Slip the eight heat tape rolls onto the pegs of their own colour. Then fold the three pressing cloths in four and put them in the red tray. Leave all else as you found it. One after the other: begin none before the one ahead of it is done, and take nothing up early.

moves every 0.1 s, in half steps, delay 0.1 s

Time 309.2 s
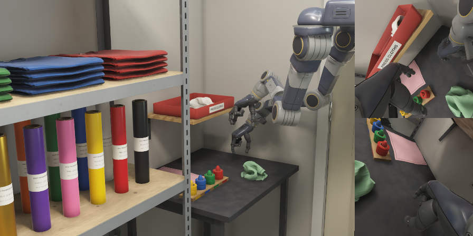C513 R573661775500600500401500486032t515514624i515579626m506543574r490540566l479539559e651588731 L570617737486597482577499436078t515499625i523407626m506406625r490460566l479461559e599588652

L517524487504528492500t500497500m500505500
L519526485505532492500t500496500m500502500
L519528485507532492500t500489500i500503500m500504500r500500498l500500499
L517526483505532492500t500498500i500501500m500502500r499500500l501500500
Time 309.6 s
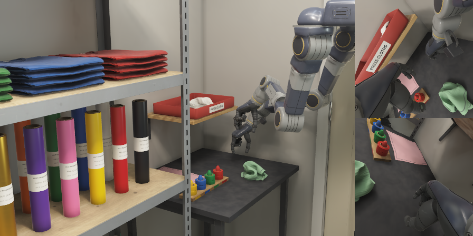C513 R573661775500600500401500486032t515514624i515579626m506543574r490540566l479539559e651588731 L574623734489599489560498420068t515493625i523410626m506410625r490460566l479461559e600592643

L517524483505530492500t500503500m500501500
L519524483505530492500m500499500r500500501l500500501
L521526483505532490500
L521528485505532490500
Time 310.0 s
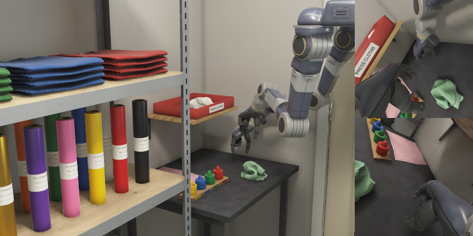C513 R573661775500600500401500486032t515514624i515579626m506543574r490540566l479539559e651588731 L579629731493600494539497408070t515496625i523410626m506411625r490460566l479461560e602595634

L519530485505530492500
R502498498 L519528485505530492500
L517528485505530490500
L517528487503530488500
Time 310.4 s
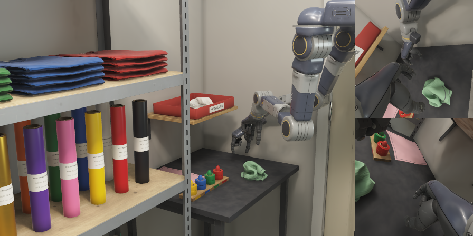C513 R573661775500600500401500486032t515514624i515579626m506543574r490540566l479539559e651588731 L583635729500600499517499401070t515496625i523410626m506411625r490460566l478461560e604596629

L519528491499530488500
L517528491499530486500
L517528489497530486500
L519528487497530486500
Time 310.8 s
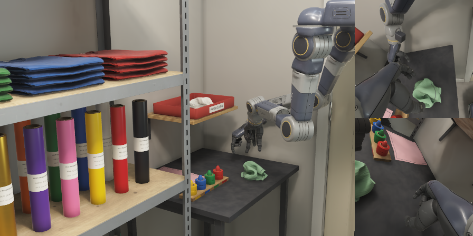C513 R573661775500600500401500486032t515514624i515579626m506543574r490540566l479539559e651588731 L587642727509600497494497400070t515496625i523410626m506411625r490460566l478461560e603595629

L521528487497530486500
L519528489499530486500
L519530491499530486500
L517530491497528486500
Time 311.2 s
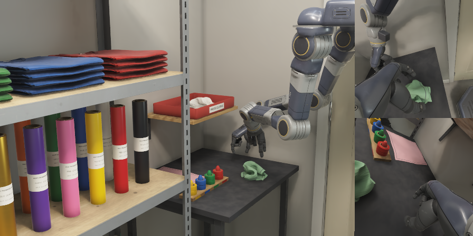C513 R573661775500600500401500486032t515514624i515579626m506543574r490540566l479539559e651588731 L591648724518598492471497404070t515496625i523410626m506411625r490460566l478461560e600595633

L518526493497528486500
L518524495499526488500
L516522495499524490500
L514518495498518492500
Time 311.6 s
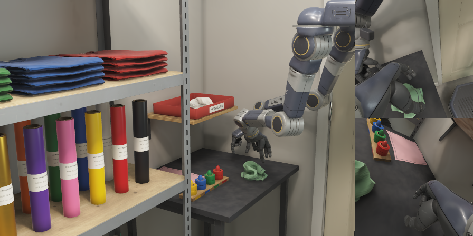C513 R573661775500600500401500486032t515514624i515579626m506543574r490540566l479539559e651588731 L595654723525596486453499412070t515496625i523410626m506411625r490460566l478461560e596593638

L510512497500512494500
hold
L502502496500502500500
hold
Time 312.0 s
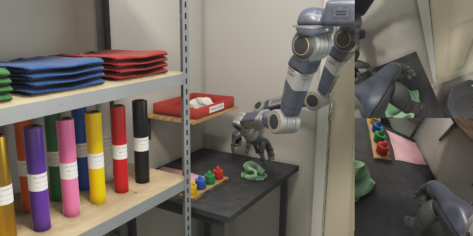C513 R573661775500600500401500486032t515514624i515579626m506543574r490540566l479539559e651588731 L597656723526595484448500415070t515496625i523410626m506411625r490460566l478461560e594592641

hold
L496506500t500496500i500503500m500504500
L492514502i500504500m500505500
L490522507t500496500
L489526509t500499500i501500500m500501500
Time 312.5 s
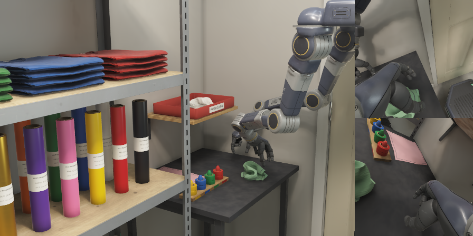C513 R573661775500600500401500486032t515514624i515579626m506543574r490540566l479539559e651588731 L595658724526595484448500415064t515493625i523414626m506415625r490460566l478461560e593591643

L486528507t500493500i500503500m500503500r500500499l500500499
L488530505500500500500t500499500i500501500m500501500r499500500l501500500
L490528503t500492500i500504500m500504500r500500499l501500499
L492526500t500502500i500501500m500499500r500500501l501500500
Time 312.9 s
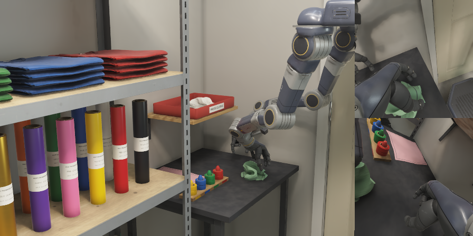C513 R573661775500600500401500486032t515514624i515579626m506543574r490540566l479539559e651588731 L593665725526595483448500415058t515489625i524415626m506417625r490460566l479461559e590588649

L496520498
L498512500i500499500l500500501
L500506498
L500500498
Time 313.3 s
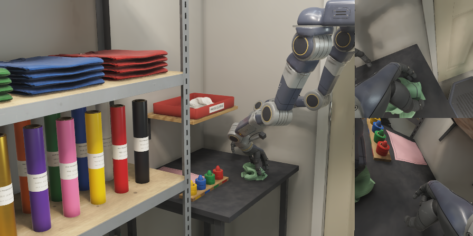C513 R573661775500600500401500486032t515514624i515579626m506543574r490540566l479539559e651588731 L592669726526595483448500415059t515490625i524416626m506416625r490460566l479461560e589586651

hold
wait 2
Lt500496500i500503500m500504500
Lt500495500i500504500m500505500
Li500505500m500505500
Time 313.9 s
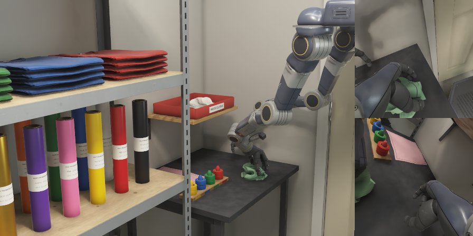C513 R573661775500600500401500486032t515514624i515579626m506543574r490540566l479539559e651588731 L591669726526595484448500415056t515489625i524418626m506418625r490460566l479461560e589586651

Lt500496500i500505500m500505500
Lt500496500i500505500m500505500
Lt500496500i500506500m500505500
Lt500496500i500506500m500505500
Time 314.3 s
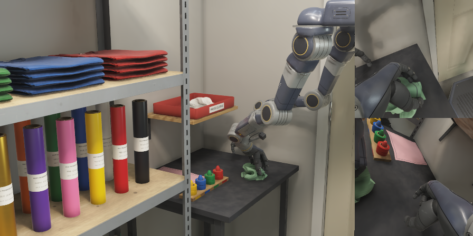C513 R573661775500600500401500486032t515514624i515579626m506543574r490540566l479539559e651588731 L591669726526595484448500415044t515483625i524424626m506425625r490460566l479461560e589586651

Lt500496500i500506500m500505500
Lt500495500i500506500m500505500
Lt500495500i500506500m500505500
Lt499495500i500506500m500505500
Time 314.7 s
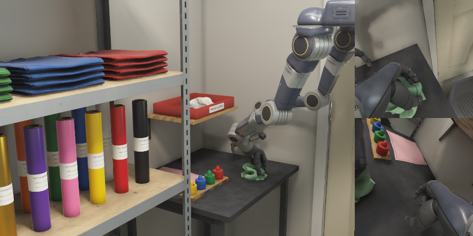C513 R573661775500600500401500486032t515514624i515579626m506543574r490540566l479539559e651588731 L591669726526595484448500415032t516478625i524432626m506431625r490460566l479461560e589586651

Lt499495500i500506500m500505500
Lt500494500i500506500m500505500
Lt500494500i500507500m500505500
Lt500494500i500507500m500505500
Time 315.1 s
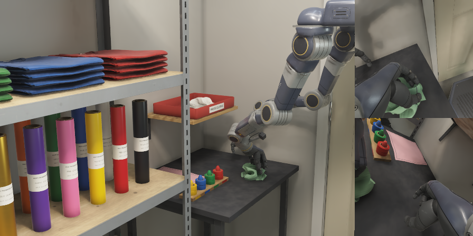C513 R573661775500600500401500486032t515514624i515579626m506543574r490540566l479539559e651588731 L591669726526595484448500415018t515472625i524440626m506437626r490460566l479461560e589586651

Lt500494500i500507500m500506500
Lt500494500i500507500m500506500
Lt500494500i500507499m500506500
Lt500494499i500506498m500506499
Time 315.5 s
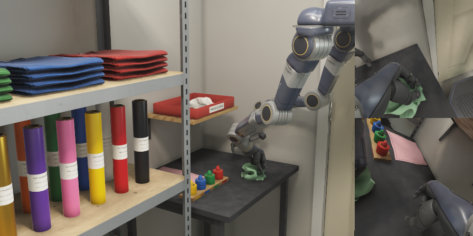C513 R573661775500600500401500486032t515514624i515579626m506543574r490540566l479539559e651588731 L591669726526595484448500415004t515465625i524448626m506444626r490460566l479461560e589586651

Lt500493499m500506499
Lm500507499
Lt500497499i499503499m500507499
Lt501489497i498504499m499505497r500500499l500500499
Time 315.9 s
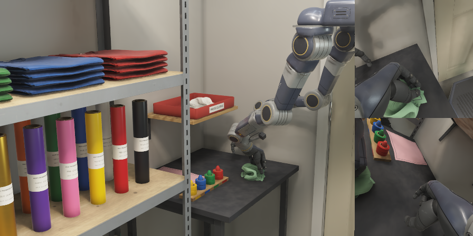C513 R573661775500600500401500486032t515514624i515579626m506543574r490540566l479539559e651588731 L591669726526595484448500415000t515464626i525450625m507448627r490460566l479461560e589586651

Lt501480493i497508497m499508494r500500497l500500497
Lt502472489i496511495m498511493
Lr500500497l501500497
Lr500500497
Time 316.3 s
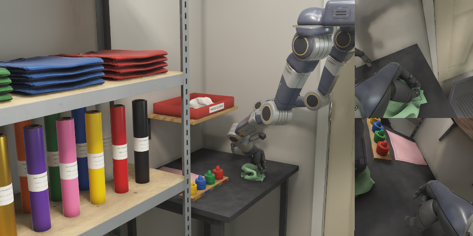C513 R573661775500600500401500486032t515514624i515579626m506543574r490540566l479539559e651588731 L591669726526595484448500415000t515463625i525450625m504448626r490460564l479461557e589586651

Lr500500497l501499498
Lm503512494r500500497l500499498
Lr500500497l500500498
Ll500500498
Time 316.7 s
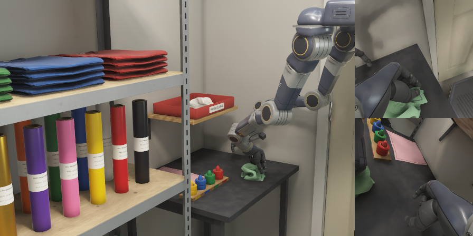C513 R573661775500600500401500486032t515514624i515579626m506543574r490540566l479539559e651588731 L591669726526595484448500415000t515463625i525450625m505448626r490460560l479460554e589586651

Lr500499497l500499498
Ll500499498
Rt500499501i500503500m500500502
Rt500492502i502510501m499502516 Lr500499499l500499499
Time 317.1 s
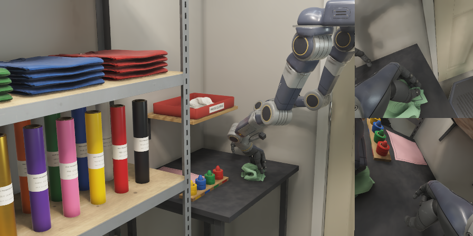C513 R573661775500600500401500486032t515514624i515579626m506543574r490540566l479539559e651588731 L591669726526595484448500415000t516463625i525450625m508448626r490459557l478459552e589586651

Rt500483501i505519500m498515536
Rt500478498i506518499m499547545 Lr499498499
Rt500483497i506515498m501558532
Rt500490498i504509498m502540513
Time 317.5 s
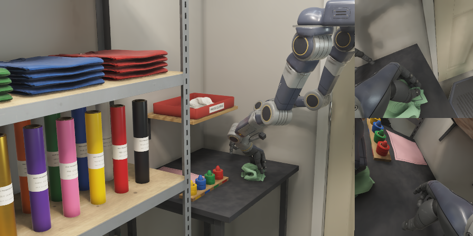C513 R573661775500600500401500486077t515494625i520600626m504574621r490540566l479539559e651588731 L591669726526595484448500415000t516463625i525450625m508448626r490458556l478458551e589586651

Rm501521501
Ri501501500
Rm500504499
R502496496498500500500t500511501i500490501m500493499 L500492498
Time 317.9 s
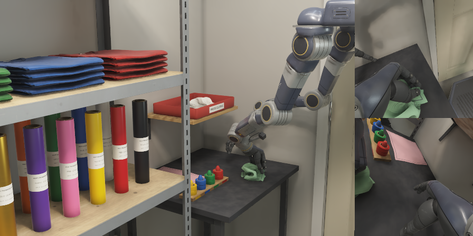C513 R573661775500600500401500486096t515488623i524606624m506606626r490540566l479539559e651588731 L591669726526595484448500415000t516463625i525450625m508448626r490457556l478458551e589586651

R502492494496502500500i500488501m500488499 L500472494500498500500
R504488492492506498500t500514501i500488500m500488500 L498448492500494500500
R509488487486508497500t500505500i500496500m500494500 L493424490500492500500
R511484487484510499500t500505500i500496500m500495500 L489410491500490500500
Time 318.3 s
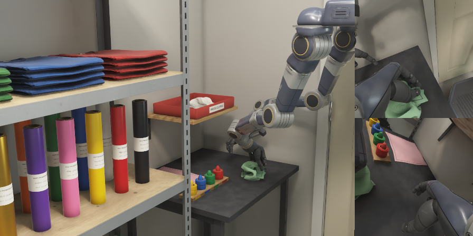C513 R573659774501600495401500489076t515501624i523592625m506594625r490540566l479539559e652588730 L591661725527595484450500413000t516463625i525450625m508448626r490457556l478458551e591590644

R511482487484512499500t500507500i500496500m500496500 L489406491500488498500
R511480485484512499500t500502500i500499500m500498500 L491410487500482498500
R509482483482510499500i501500500m500499500 L487424483498476498500
R509484481482510501500 L481440479498470496500
